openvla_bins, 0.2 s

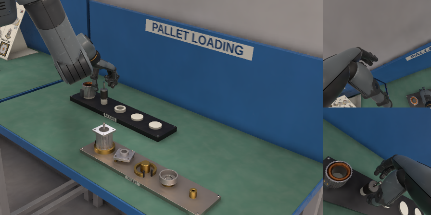R -232 -87 1653, -4 90 44, 74 -27 61, 54, tips 17 12 124, 27 82 125, 6 82 125, -13 40 67. L -247 -603 1454, -5 89 45, -47 38 -80, 96, tips 17 13 122, 29 -106 123, 6 -107 125, -18 -107 121. Camera 769, 5 -89 -45

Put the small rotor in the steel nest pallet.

127 136 131 129 127 130 141 128 128 128 128 128 128 128 128 128 128 128 128 128 128 128 128 128 128 255 128 128 128 128 128 128 128 128 128 128 128 128
